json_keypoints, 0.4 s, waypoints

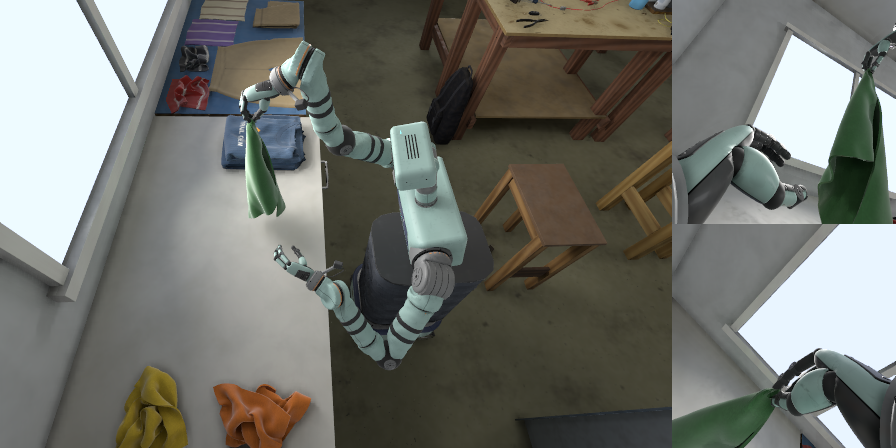R 601 -92 1335, 26 0 -97, 97 0 26, 0, tips 11 35 104, 18 47 104, 2 43 105. L 533 110 1005, 37 -92 -12, -82 -27 -50, 36, tips 13 -15 105, 17 -64 106, 3 -64 106. Base. Camera 475 600 1932, -9 -53 -85, -100 7 6
{"right": {"points": [569.9, -92.3, 1450.8, 591.7, -92.3, 1332.4, 611.0, -92.3, 1337.6], "thumb": [10.7, 35.4, 104.1], "index": [17.9, 47.3, 103.8], "middle": [1.9, 43.0, 104.5]}, "left": {"points": [488.5, 220.3, 1020.2, 510.2, 102.4, 991.3, 556.3, 117.4, 1019.5], "thumb": [12.6, -15.1, 104.6], "index": [17.4, -63.9, 105.8], "middle": [3.5, -63.8, 105.7]}, "base": [0.0, 0.0, 0.000]}

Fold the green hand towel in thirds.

{"right": {"points": [569.9, -92.7, 1450.9, 591.7, -92.7, 1332.5, 611.0, -92.7, 1337.7], "thumb": [18.0, 68.4, 83.3], "index": [16.8, 28.8, 94.3], "middle": [4.1, 33.0, 98.8]}, "left": {"points": [500.8, 207.6, 996.7, 515.9, 85.5, 988.9, 565.3, 103.5, 1010.4], "thumb": [12.4, -14.6, 104.9], "index": [17.3, -64.0, 105.8], "middle": [3.5, -64.0, 105.8]}, "base": [0.0, 0.1, 0.000]}
